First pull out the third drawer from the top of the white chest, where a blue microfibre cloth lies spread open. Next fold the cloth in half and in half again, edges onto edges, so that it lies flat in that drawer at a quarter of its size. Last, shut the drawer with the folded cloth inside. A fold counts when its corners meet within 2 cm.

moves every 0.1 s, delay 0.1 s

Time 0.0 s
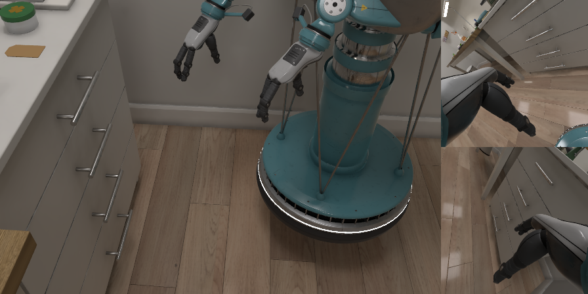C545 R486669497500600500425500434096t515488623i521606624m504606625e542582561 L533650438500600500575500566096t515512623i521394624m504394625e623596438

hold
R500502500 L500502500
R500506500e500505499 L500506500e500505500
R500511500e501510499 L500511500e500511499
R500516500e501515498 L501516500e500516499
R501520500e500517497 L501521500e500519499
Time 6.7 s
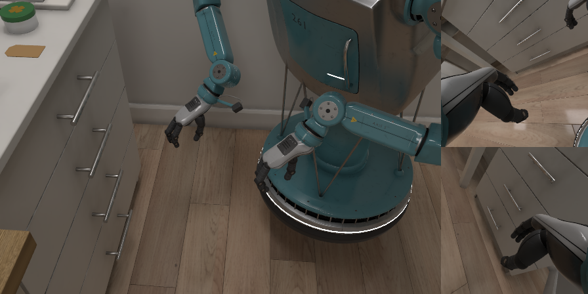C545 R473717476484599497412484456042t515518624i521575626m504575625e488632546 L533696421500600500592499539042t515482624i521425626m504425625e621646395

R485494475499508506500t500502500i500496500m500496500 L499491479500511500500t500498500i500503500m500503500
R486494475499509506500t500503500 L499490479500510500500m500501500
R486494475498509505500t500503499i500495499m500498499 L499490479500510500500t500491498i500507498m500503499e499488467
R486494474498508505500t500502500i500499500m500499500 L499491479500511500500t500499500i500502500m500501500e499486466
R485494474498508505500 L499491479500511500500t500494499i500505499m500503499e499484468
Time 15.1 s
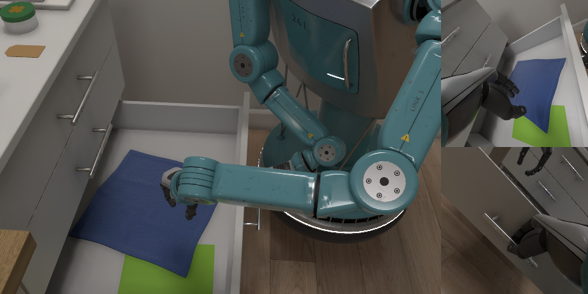C545 R526721426475597499403475495000t515544623i520560625m505558625e520649476 L480685394500600500559500419033t515477625i521429625m504429626e561624359

hold
R504496496t502515493i500488496m500496498
Rt500504499i500497500m500499500e498498496 L500500500
R505494496t500499500i500501500m500501500
R505493497t500499500i500501500m500501500
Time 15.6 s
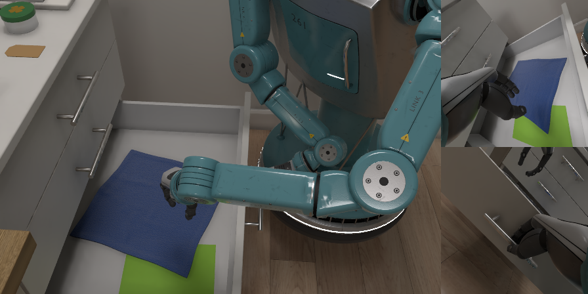C545 R527721425475597499403475494002t515543623i520561626m505560625e520649475 L480685394500600500559500419033t515477625i521429625m504429626e561624359

R505492497t500499499i500501499m500501499
R505492498t500498500i500500499m500500499
R505490498t500490500i500503499m500503498
R504490499500500499500t500488501m500503498e494500499
R503488500500499496500i501503499m500504499e490502504 L499503499500498500500e500498499
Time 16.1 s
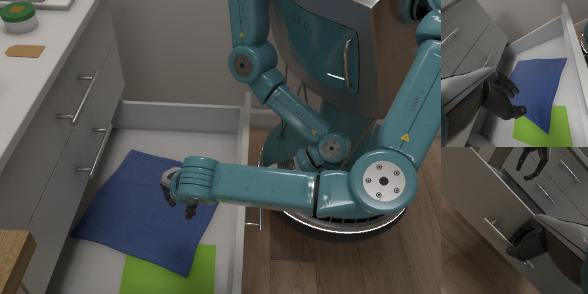C545 R529716425476597498403476494017t515534624i520568625m505566625e518649475 L480685394500600500559500419033t515477625i521429625m504429626e561624359

R501484501500498493500i501500500m500501501e487504512 L498506498500496500500
R500476501500498491500i501498500m500498501e487506519 L498508498500494500500
R498470500501498489500t500499500i500497500e489506523 L498511499500493500500
R495463500501498486500i500497500e492506526 L497513498500491500500
R491459500501498484500e493505525 L497514498500490500500
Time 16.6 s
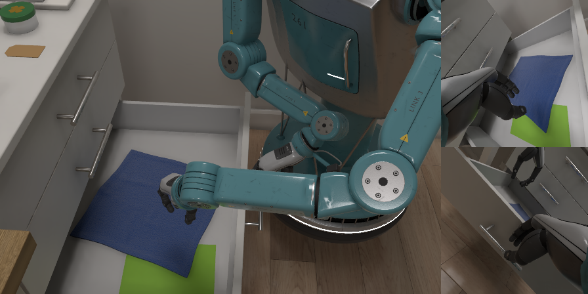C545 R529703425494600499401494490022t515529624i521566625m505565625e512651485 L479690393500600500567500426033t515477625i521429625m504429626e561626360

R486465501501499483500e492503520 L497516498500489500500
R482474503502500484500e491502517 L497516498500489501500
R473482508501500487500 L496516498500489501500
R464488513501501491500t500496500i500503500m500503500 L497517498500488500500
R457495518t500494500i500506500m500506500 L496516497499488500500
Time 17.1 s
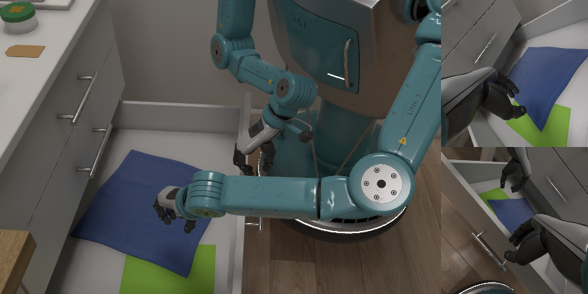C545 R518690428520598501403520490022t515528624i521565625m505566625e504652496 L477698392500600501581501442033t515477625i521429625m504429626e563630363

R455500522500502499500 L497516498499489500500
R454504524500502500500e471493531 L496516498500489500500
R455508524500503500500e473490531 L496516498500489500500
R463521522500503497500e481490530 L497517497500488500500
R474535520501503494500e489492527 L497518498500489501500
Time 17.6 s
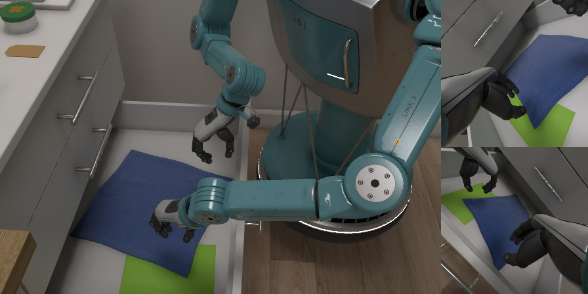C545 R496692438522598500403522494033t515523624i521571625m505571625e492650508 L476706390500600500591500458033t515477625i521429625m504429626e563633367

R484543517501503493500e495494520 L499522498500492500500
R492544514500503494500e500496514 L499524499499496500500
R501540511 L500523500
R507534508 L501521500
R511526505 L501517499
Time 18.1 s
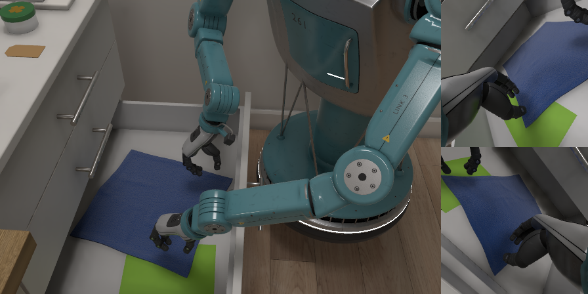C545 R492715446531595500405531498033t515523624i521571625m505571625e491647518 L475719390500600500594500467033t515477625i521429625m504429626e560636375

R510519503 L500513500
R506511502500500500500 L500507500
hold
hold
hold
R502501501 L501502499
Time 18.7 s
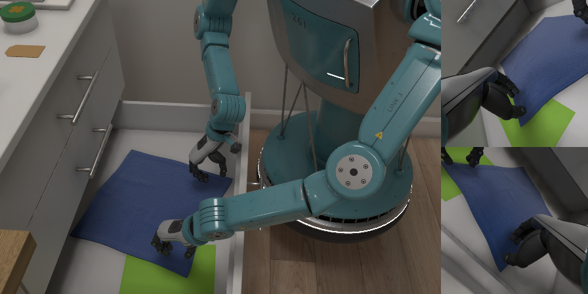C545 R495720447531595500405531498033t515523624i521571625m505571625e494648518 L475722390500600500594500467033t515477625i521429625m504429626e558637377

R506504501 L504506499
R509509501500501500500 L505510500
R509512501 L504513500
R507514502 L503513500
R504513501 L502513500
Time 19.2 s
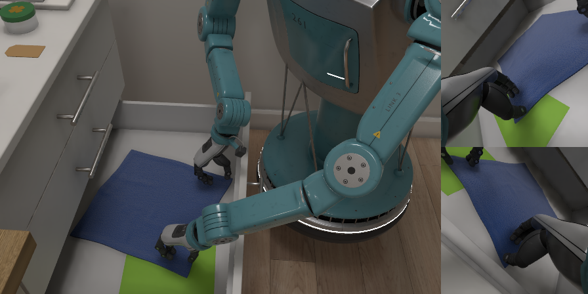C545 R498724448531595500405531499033t515523624i521571625m505571625e496649518 L477727390500600500594500467033t515477625i521429625m504429626e558637379

R502510500 L501511500
R501506500 L500507500
L501505500m500499500
Rm499500500
Li500497500m500498500
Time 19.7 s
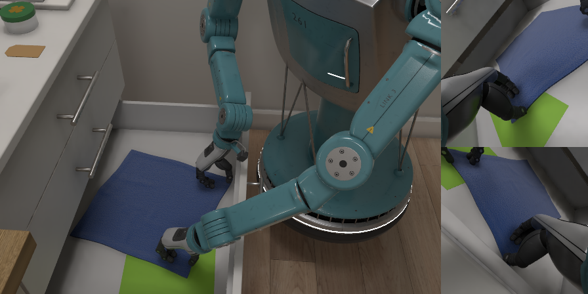C545 R499728448531595500405531499033t515523624i521571625m505571625e498649517 L477729390499600500594501467032t515478625i521431625m504431625e555637383

Lm500497501
hold
R500502501501500501500 Li500496501
R497504503501500506500 L504505500m499497501
R493505504501500511500 L505504500m499496501
R490505505501500513500i500502501 L505503500t499499499
R490504506501500514500i500504501m500502501 L503502500i501497501m500497501
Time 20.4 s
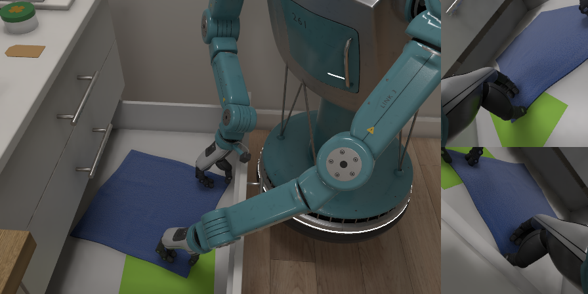C545 R497728448523597500403523499031t514523624i521568625m504569625e499650516 L477729390499600500594500467033t515477624i521430625m504429625e555638383

R490504506501501514500m500503501
R491504505500501513500i500505501 L502502500t500501500
R494502504500500509500i500505501m500503501 Lt500499500i500501500m500500501
Ri500505501m500503501 Lt501495500i500504499m500502500
R499502501i500504501 L502502500500500499500t501494499i500505499
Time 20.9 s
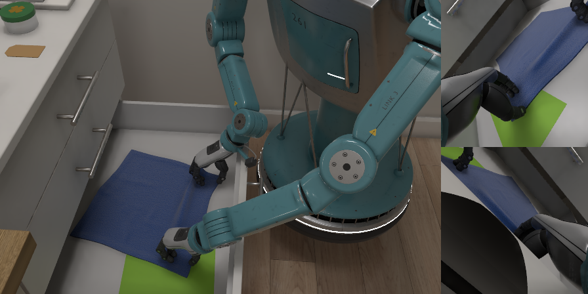C545 R492729450501600500400501499032t514523624i521570625m504571625e502650515 L478729389499600500594501467033t515476624i521428626m504428625e556638382

Rt501502500i500498500m500498500 Lt501492499i500507499m500503499
Rt501504500i500494500m500495500 L502503500t501485496i500511497m500506498
Ri500493500m500495500 Lt502478493i499516495m500508497
Rt500504501i500494500m500495500 Lt502480493i499515495m500508498
Ri500493500m500495500 Li499511497m500506499
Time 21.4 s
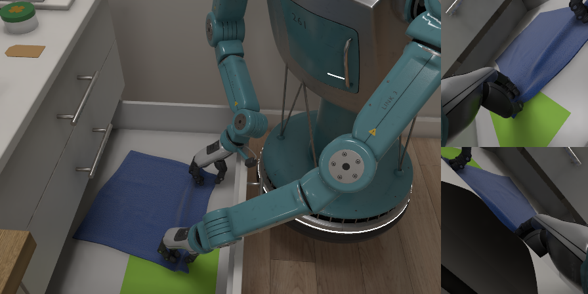C545 R492729450500600500400500499027t515526624i521568626m504568625e502650515 L478730390500600500594500467009t516461620i521439623m504435623e556638382

R501503501t500504500i500493500m500495500 L500502499t501490496
Rt500506500i500493500m500495500 Lt501489496i500511497m500504500
R501502501t500506500i500493500m500495500 Lt501487495i500512496m500504499
Rt500505500i500493499m500495500 L501503499m500504499
Rt500506500i500492499m500495500 Lt501486494i499513496m500505499
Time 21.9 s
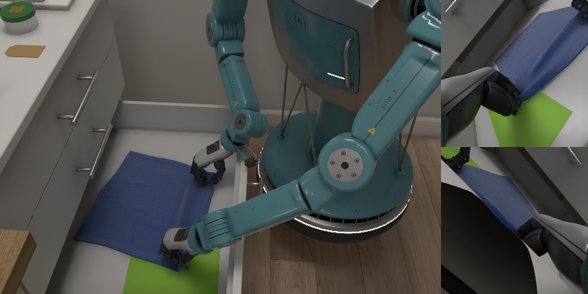C545 R492729450500600500400500499013t515532625i521559626m504561625e502650515 L478730390500600500594500467001t517457620i521442623m504441623e556638383

R500503501t500506499i500493499m500495500 L501502500
Rt500506500i500494500m500495500 Lt501485494
Rt500507499i500494499m500495500 Lt502484494i500514495m501504499
R501502501t500502499i500499499m500494499 Lt502483493
Rm500494499 Lm500505499
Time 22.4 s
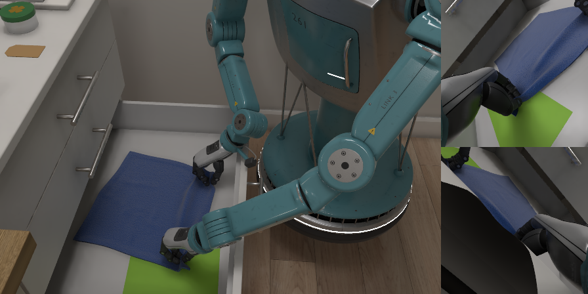C545 R492729450500600500400500499004t516535626i521552626m504555626e502650515 L478730390500600500594500467000t516458621i520442624m504443623e556638383

Rm500494499 Li499515494
Rm500494500 L502502500t501482492
Rt501515496i499492497m500497498 Lm500505498
Rt502526491i498486494m501495496 L501502499
R501503501t503534486i498481491m501492494 Lm501505498
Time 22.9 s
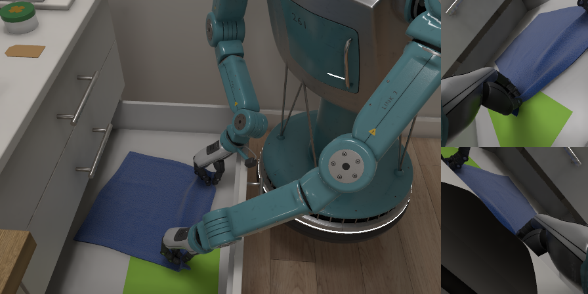C545 R492729450500600500400500499003t515532626i521549625m504549626e502650515 L478729390500600500594500467000t516458621i520442624m504444624e556638382

hold
Li500516494
hold
R500502501
Lt501481492m500505498
L502503500
Lm500505498
hold
Lt500480491i497516493
hold
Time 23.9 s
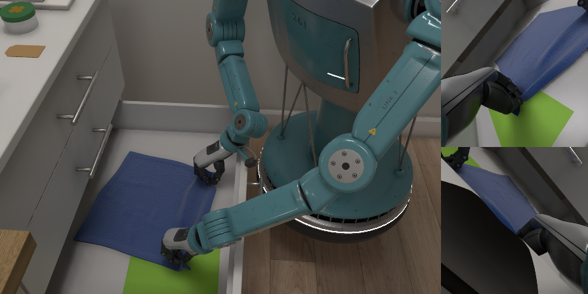C545 R492729450501600500400501499001t516534625i521549625m505550625e502650515 L478729389500600500594500467000t518458622i523443625m504445623e556638382

hold
Li499517493
hold
hold
R502498504501500498500 L506498502500501498500m500505498
R503493507501499495500 L512493505499502496500
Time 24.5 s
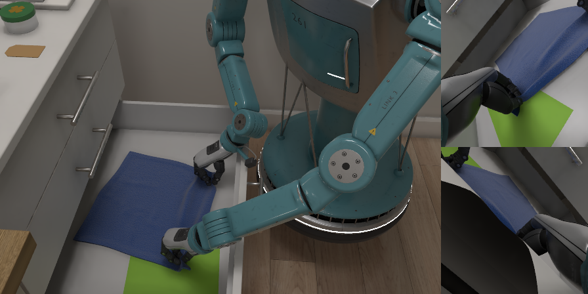C545 R492729451502600500400502499001t516534625i521549625m505550625e502650516 L479729390501600500594499466000t518458622i522443625m504445624e557638381

R505486510500499492500 L517486508498504494500
R506480511500498490500 L520480510497505493500
R508476512501498489500 L522476510497505493500
R510473511501498489500 L523473510497505492500m501505498
R512471510500498489500e489491517 L521471509497505493500t501479491i498517493
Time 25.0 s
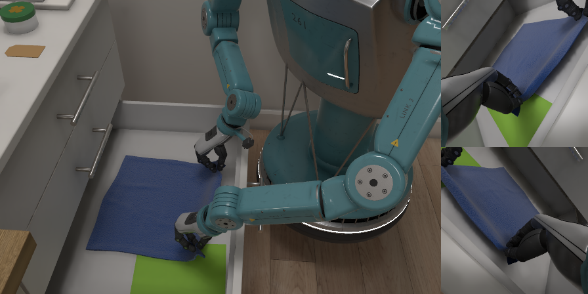C545 R496720456517599501402517496001t516534625i521549625m505550625e499647524 L488720394511599495591488460000t518458622i522443625m504446624e566638372

R512470508500498489500 L519469508497504494500
R513469506501498489500 L518468506498504494500
R515468505501498489500 L517468505498504494500i497518493m500506497
R515469503501498490500m500492496 L517469503498503495500t500479490
R515472501501498490500 L517471501499502496500
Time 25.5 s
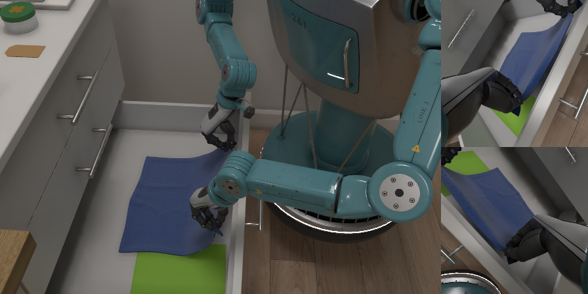C545 R504703459536593503407536493000t516534625i521548625m505550625e495643531 L498703398520597489586477455000t517458623i521443625m504446624e572635364

R513476499501499491500e497501497 L515476499499502498500t502478490i500519492
R511482499501499493500e497501496 L511481499
R506490499 L506489499500501499500
Lm501505498
hold
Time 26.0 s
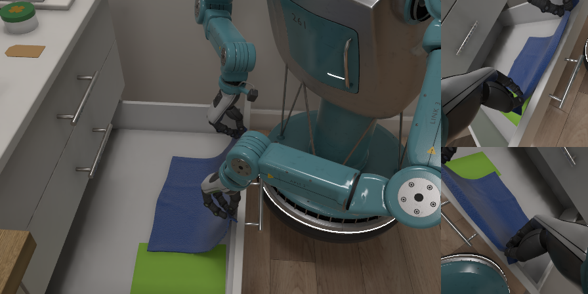C545 R509693459546589505412546492000t516534625i521548625m504549625e494643531 L504694397522597487584474453000t520458623i526444625m504449623e577631359

Lt498477489
hold
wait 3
R493504503500499502500 L493503503500498501500
R485508505500499504500 L484507505501496502500
R478511507499499506500 L477511507502495503500
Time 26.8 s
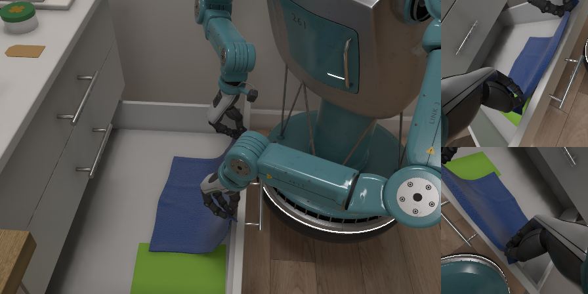C545 R508694460545589505411545491000t516534625i521548625m504549625e493643531 L503694398522597488585475454000t521458623i526444625m505449623e576632359

R474514508499498508500 L473513507502494504500
R472517508499498509500 L470516507502493506500
R471520507498498510500 L469519506502492507500
R472522505498498511500 L470522505502491507500
R473523504498497511500 L472524504502491507500e486507520
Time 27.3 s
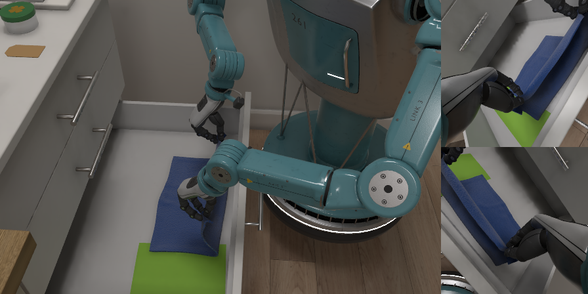C545 R493703463530595504406530487000t516534625i521549625m504549625e488639536 L487703402515599494592484465000t520458623i526444625m505449623e567637370

R475525503498497511500 L474526503502491507500
R477527504498498511500e498500498 L476528502502491507500
R481528503498498510500e500502496 L480529502502492507500
R484527502499498509500e503504495 L483528502501493506500
R489523501499499507500e505505494 L488524501501494505500
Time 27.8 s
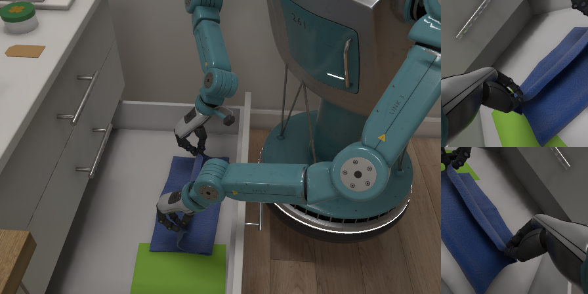C545 R481716465513599502402513483000t516534625i521549625m504549624e488639536 L475716403505600499597495478000t520458623i526444625m505448623e560639380

R494518501499499505500 L493519501501496503500
R497511501 L497511500500498502500
hold
R500500500
hold
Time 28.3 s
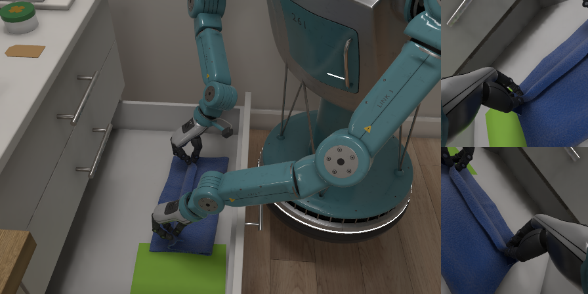C545 R477724465505600501402506481000t516534625i521549625m504549624e489640534 L471724403500600500599500484000t520458623i526444625m505448623e556640387

hold
hold
R499503500 L499503500
R497505501 L498506500
R497506500 L497507500e490495502
R498506500 L498506500e490495501
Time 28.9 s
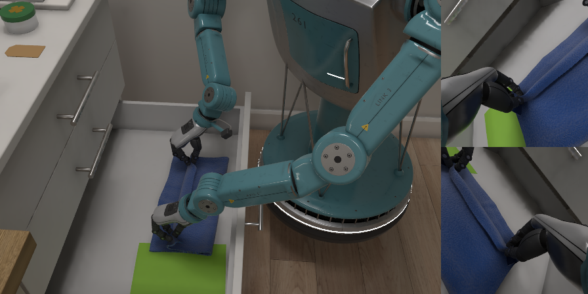C545 R476725465505600501402506481000t516534625i521549625m504549624e490641533 L471726403500600500599500484000t520458623i526444625m505448623e555639388

R499505500 L499504500e493496501
L500502500e496498500
R499501500 L500502500e497498499
Ri498482491m501494496
Rt501521492i499491496m500501499 Lt498488494i494511495m500498499
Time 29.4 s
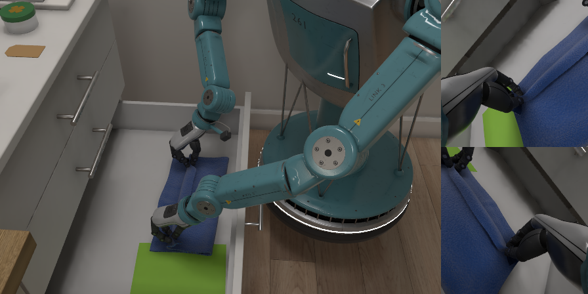C545 R476727465506600501402506481000t516534625i521549625m504549624e490641533 L470727403500600500599500484000t520458623i526444625m505448623e551637388

Rt500501498i500512501m500511500 Lt496507500i495495499m499487501
Rt499487499i500523500m500523501 Lt496522501i497485500m499479502
Rt499483500i500523500 Lt497524502i498482500m500480502
Rt499483500i500518499m500515500 Lt499520501i499485500m500487501
Rt500492500i500507499m500507500 Lt500508500i499493500m500495500
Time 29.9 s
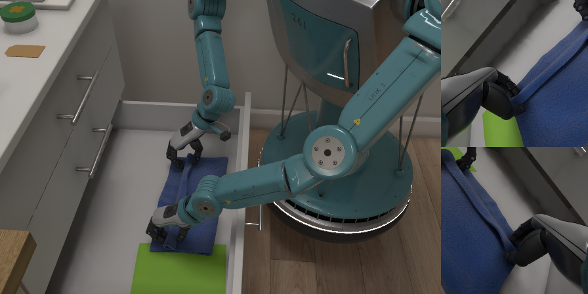C545 R476727465506600501402506481032t515523624i521571626m504570625e490641533 L470727403500600500599500484033t515477624i522429625m504428625e551637388

Rt500498500i500502500 Lt500502500i500499500m500499500
hold
Li500501500
hold
R500499500 L500498500
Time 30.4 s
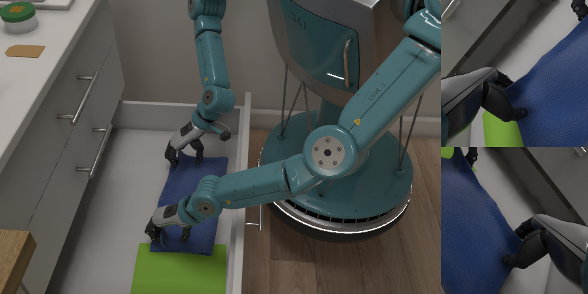C545 R476727465505600501402506481041t515519624i521575626m504574625e490641533 L470727403500600500599500484041t515481624i521426625m504425625e551637388

R500497500 L500496500
R500494500 L500494500
R501491500 L500492500
R501488500 L500489499
R500486501 L500485500
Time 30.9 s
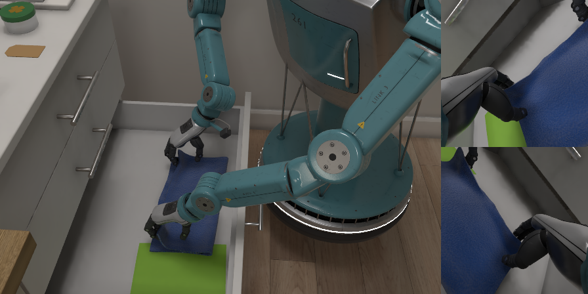C545 R476723465505600501402506481041t515519624i521575626m504574625e489640534 L470723403500600500599500484041t515481624i521426625m504425625e554638385

R500482501 L500479500
R501480500500498500500 L500474500
R502486500500492500500 L502469497
R503495501500487500500 L506465494500501500500e512493474
R505500501500484500500e488490506 L514465488500504500500
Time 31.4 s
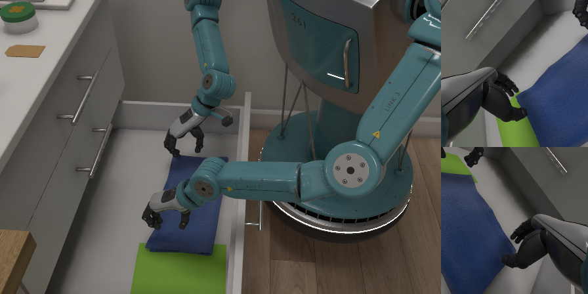C545 R477716465505600502404506474041t515519624i521575626m504574625e487637537 L471711403500600500599500484041t515481624i521426625m504425625e558637378

R506501501500482499500 L522468481500507500500
R506501501500482499500 L528470476500508499500
R506501501500482500500 L530471474501508499500
R506500501500482500500 L531473474501508500500
R506500501500482499500 L532476474500507500500
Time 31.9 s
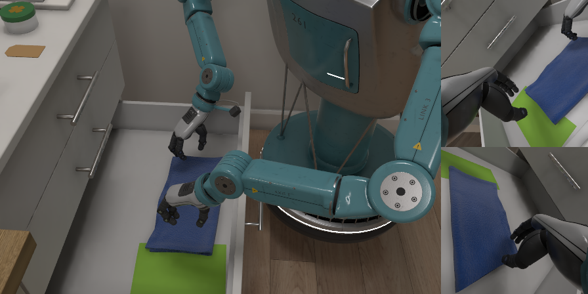C545 R480716466505600504419506442041t515519624i521575626m504574625e480631541 L485693390499600500596501471041t515481624i521426625m504425625e574628357

R506501501500482499500 L536482474500505499500
R506501501500481499500 L539488474
R505502502500481500500 L541492475
R504503501500482500500 L542494476e540480483
R502504501500482500500 L542495475e540477485
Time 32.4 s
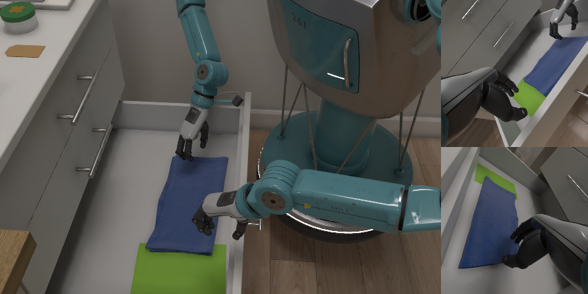C545 R483717467504600505441507420041t515519624i521575626m504574625e476628542 L504686379500600500594500467041t515481624i521426625m504425625e590621348

R501505500500482499500 L542495475
R500507500500482499500 L541494477
R500507500500483500500 L539495478
R500506500500485500500 L535496480
R500505500500487500500 L530497483
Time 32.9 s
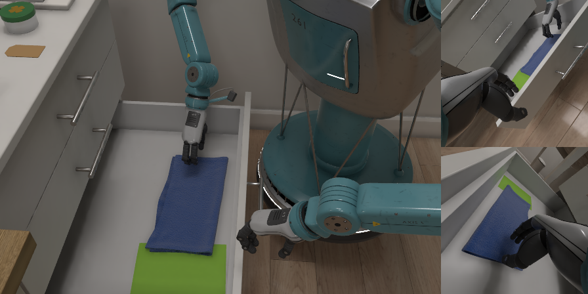C545 R483720467502600507472507404041t515519624i521575626m504574625e470624540 L527683366500600500594500467041t515481624i521426625m504425625e614606343

R500504500500490500500e491497493 L524497486
R500503500500493500500 L518498489
R500501500500496500500 L509499494
L503500498
hold
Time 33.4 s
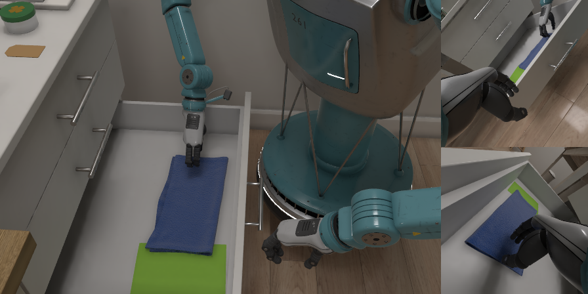C545 R483722467501600507483507402041t515519624i521575626m504574625e468623538 L535682361500600500594500467041t515481624i521426625m504425625e620601343

hold
hold
R500505499
R501513499500501499500
R502517499500502499500
R501516499
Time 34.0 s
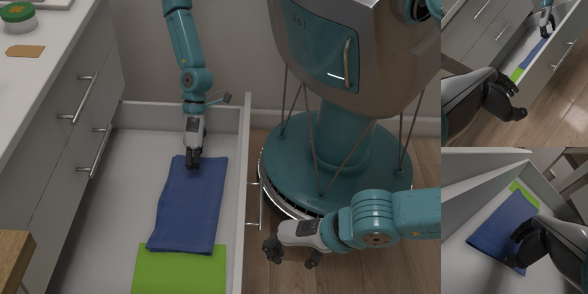C545 R483725467502600507482507402041t515519624i521575626m504574625e469625538 L535682361500600500594500467041t515481624i521426625m504425625e620601343

R500511500
R500506500
R500504501
hold
R500502501t500506500i500495500m500496501
R500502499
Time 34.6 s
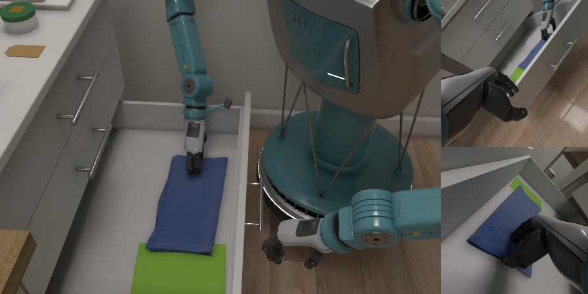C545 R483729466502600506481506402039t515519624i521573625m504573625e471628536 L535682361500600500594500467041t515481624i521426625m504425625e620601343

R500503498
R500503499t500505500i500495500m500495500
R500503499t500504500i500495500m500495500
R500503498t500504500
R500502498t500504500i500495500m500496500
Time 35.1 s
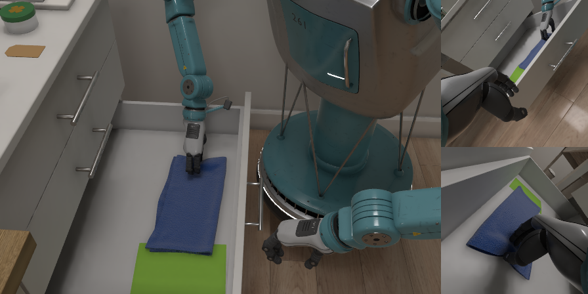C545 R483729465502600506481506402025t515526624i521567625m504566625e471629535 L535682361500600500594500467041t515481624i521426625m504425625e620601343

R500502499t500505500i500496500m500496501
R500503498i500496500m500496501
R500503498t500505500i500495500m500496500
R500502498t500505500i500496500m500495500
R500502499t500505499i500496500m500496500
